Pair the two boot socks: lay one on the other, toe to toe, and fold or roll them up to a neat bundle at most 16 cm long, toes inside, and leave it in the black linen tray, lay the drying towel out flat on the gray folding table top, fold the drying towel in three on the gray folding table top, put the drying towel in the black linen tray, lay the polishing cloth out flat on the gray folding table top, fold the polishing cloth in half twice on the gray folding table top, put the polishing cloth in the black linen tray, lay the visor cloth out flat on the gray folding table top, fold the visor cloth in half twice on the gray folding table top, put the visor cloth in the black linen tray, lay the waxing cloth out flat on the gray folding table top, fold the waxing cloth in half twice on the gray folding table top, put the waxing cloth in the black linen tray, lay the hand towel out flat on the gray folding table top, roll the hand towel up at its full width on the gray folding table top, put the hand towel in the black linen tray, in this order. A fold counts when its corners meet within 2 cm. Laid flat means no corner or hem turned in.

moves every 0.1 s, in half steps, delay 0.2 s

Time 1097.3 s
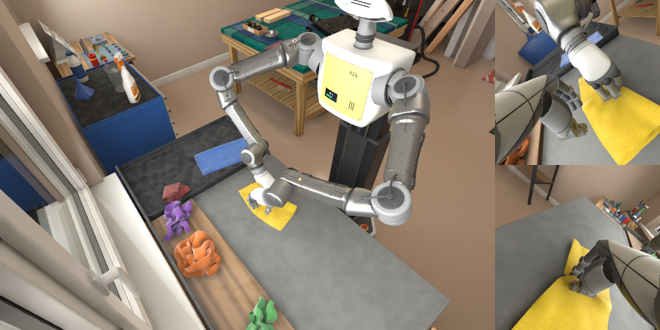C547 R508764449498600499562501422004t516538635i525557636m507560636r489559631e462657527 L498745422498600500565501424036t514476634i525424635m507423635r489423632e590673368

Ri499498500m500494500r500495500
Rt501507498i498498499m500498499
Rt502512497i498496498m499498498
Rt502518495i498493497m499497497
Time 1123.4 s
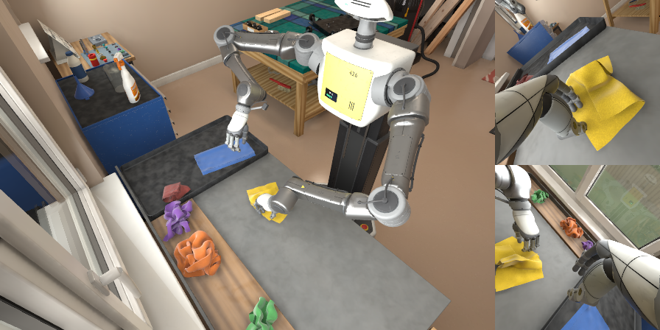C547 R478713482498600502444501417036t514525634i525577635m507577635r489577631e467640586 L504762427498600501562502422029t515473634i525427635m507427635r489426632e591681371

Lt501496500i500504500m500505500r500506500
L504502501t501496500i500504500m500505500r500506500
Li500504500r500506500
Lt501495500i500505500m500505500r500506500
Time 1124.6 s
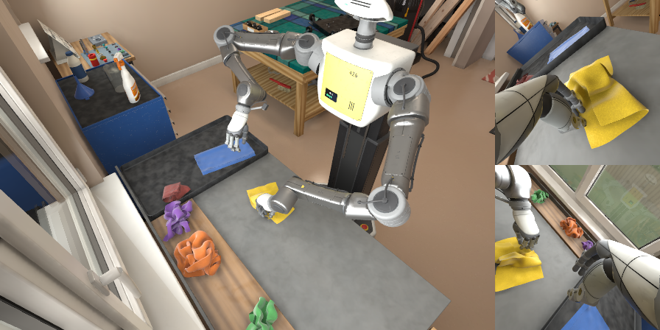C547 R478713482498600502444501417036t514525634i525577635m507577635r489577631e467640586 L504761427498600500562501422007t516465636i525442636m507442636r489447631e591681371

Lt501493499i499501499m499502499
Lt501489498i499502499m499503499
Lt502485496i498504498m499505498
Lt502479493i499506497m500508497
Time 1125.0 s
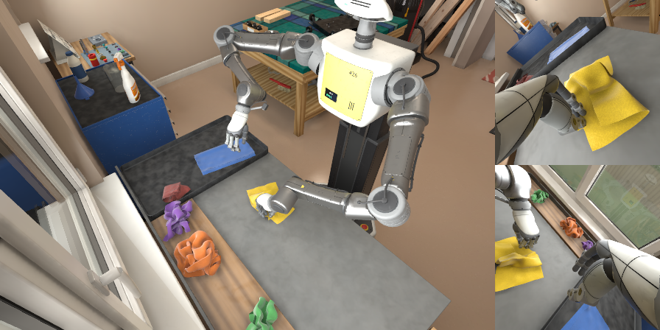C547 R478713482498600502444501417036t514525634i525577635m507577635r489577631e467640586 L504761427498600500562501422002t516464635i525448635m507444636r489449632e591681371

Lt503477492i499506497m500509496
Lt502477492
Lt502478492i498505498m499509496
Lt502478492
Lt502478492
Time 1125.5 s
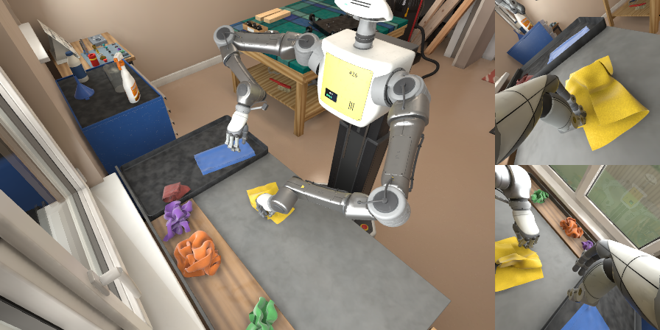C547 R478713482498600502444501417036t514525634i525577635m507577635r489577631e467640586 L504761427498600500562502422000t517461635i524453633m507445636r489449632e591681371

Lt502478492
Lt502480493m499507497
Lt502481493i498509496
Lt502481493
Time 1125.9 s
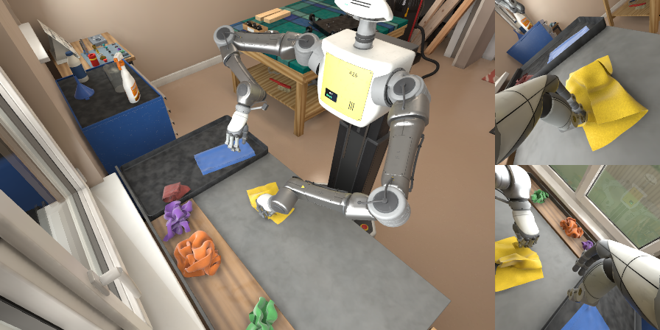C547 R478713482498600502444501417036t514525634i525577635m507577635r489577631e467640586 L504762427498600500562501422000t517457634i524449635m506452633r489449632e591681371

Lt502481493i497510496
Lt502482493m500503499
Lt502482493
Lt502482493
L503496502t502482493
L504480501500498500500t502482493i498512495
L506464499500494500500t502482493
L507454497499492502500t502482493
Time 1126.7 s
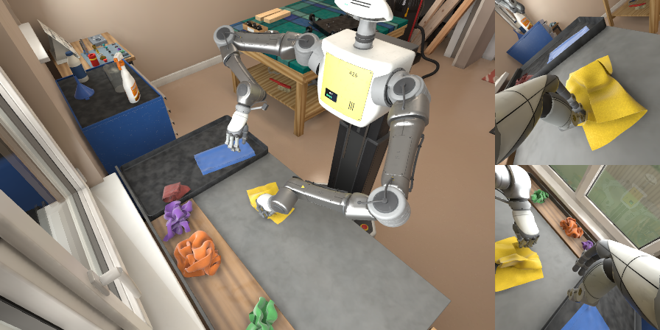C547 R478713482498600502444501417036t514525634i525577635m507577635r489577631e467640586 L504762427499600500562501422000t517456634i524448635m506452634r489449632e591681371

L507458497502494501500t502481492
L504474498502496501500t502481493i495509496
Lt502482493
L502498501t502482493
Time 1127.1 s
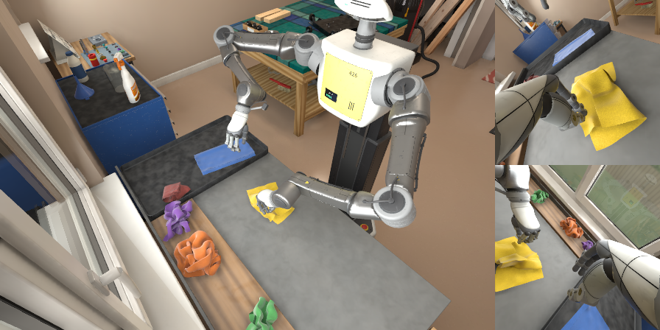C547 R478713482498600502444501417036t514525634i525577635m507577635r489577631e467640586 L505754427498600500566502425000t518456634i527450634m506452634r489449632e594678369

Lt500493498i498501499m500496500r500496500
Lt500493498
Lt501492498
Lt502484494i498506497m500501499
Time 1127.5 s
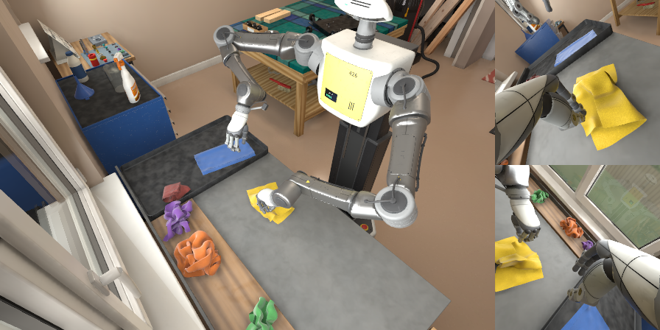C547 R478713482498600502444501417036t514525634i525577635m507577635r489577631e467640586 L505752427498600501566502425000t517456634i525448635m506451634r489448632e595678368

Lt502481493i498508496
Lt502482493i499507496
Lt502482493i499508496
Lt502483493i499507496
Lt501488495i498504498m499500500
Lt501487495i498505498m499500500
Lt501485494i498506497m500501499
Lt502480492m500502499
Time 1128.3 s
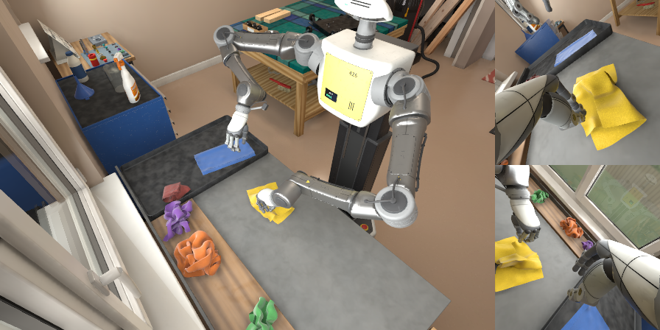C547 R478713482498600502444501417036t514525634i525577635m507577635r489577631e467640586 L505752427498600501566502425000t517456634i525448635m506449634r489445632e595678368

Lt501485494i499504497m500498500r500497500
Lt499501498i501492501m500491501r500488501
Lt497517500i501478501m501478502r500483500
Lt496522501i501477501m501475502r500479500
Lt497518501i500479499r500487499
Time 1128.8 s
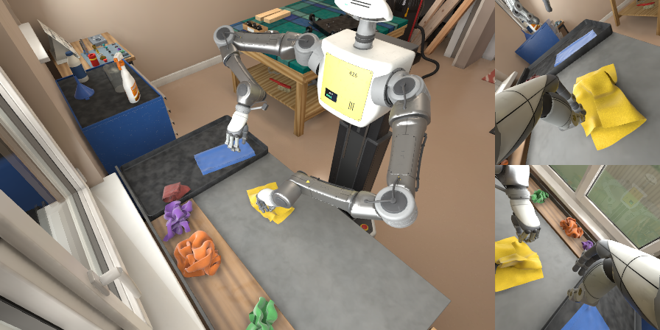C547 R478713482498600502444501417036t514525634i525577635m507577635r489577631e467640586 L505752427498600501566502425000t517457634i524447635m506447633r489441632e595678368

Lm500491500r500492499
hold
Lr500499500
hold
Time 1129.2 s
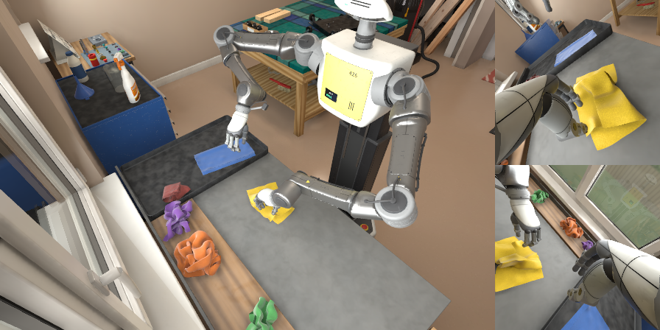C547 R478713482498600502444501417036t514525634i525577635m507577635r489577631e467640586 L505752427498600501566502425038t514477634i525422636m507422635r489421631e595678368

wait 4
L498502506500502500500
L495508511500504500500
L494514515498506499500
L495520514498508499500
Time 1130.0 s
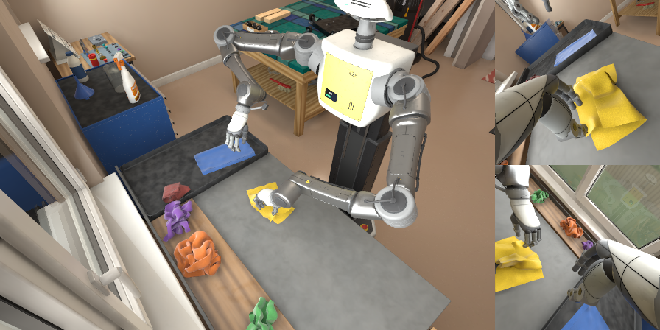C547 R478713482498600502444501417036t514525634i525577635m507577635r489577631e467640586 L505753427498600501566502425040t514478634i525421636m506421635r489420631e594678369

L499524509
L502526501
L504522501
L503516502
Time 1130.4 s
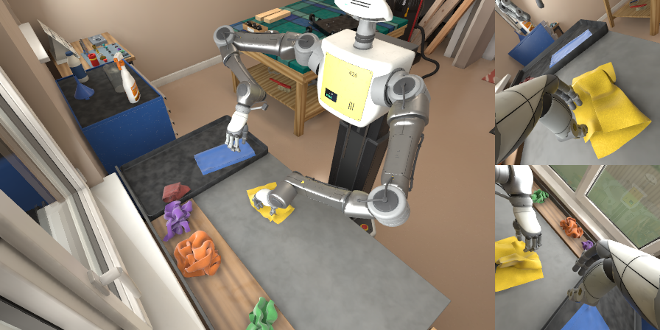C547 R478713482498600502444501417036t514525634i525577635m507577635r489577631e467640586 L503757430499600500562501422040t514478634i525421636m506421635r489420631e590680371

L503508502
L503502500
hold
hold
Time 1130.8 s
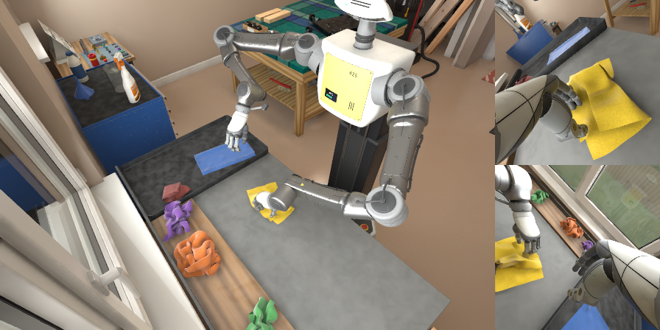C547 R478713482498600502444501417036t514525634i525577635m507577635r489577631e467640586 L503761430499600500562501422040t514478634i525421636m506421635r489420631e590682372

hold
L502502501
L502504501
L503506500
L503506500
